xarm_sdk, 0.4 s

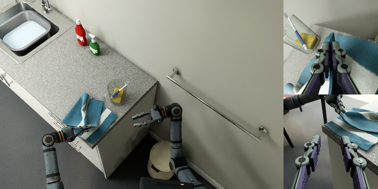R 530 72 134, -13 96 -24, 99 11 -8, 36. L 537 342 71, 35 -92 -17, -72 -14 -68, 2. Camera -105 162 1505, 50 -8 -86, -9 -100 5
right.set_servo_cartesian([529.7, 71.5, 133.6, -161.0, -75.1, 78.2])
right.set_gripper_position(285)
left.set_servo_cartesian([536.6, 341.5, 70.9, -104.4, -45.4, -149.0])
left.set_gripper_position(19)

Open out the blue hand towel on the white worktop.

left.set_servo_cartesian([489.1, 358.3, 43.3, -114.7, -37.7, -151.5])
left.set_gripper_position(0)
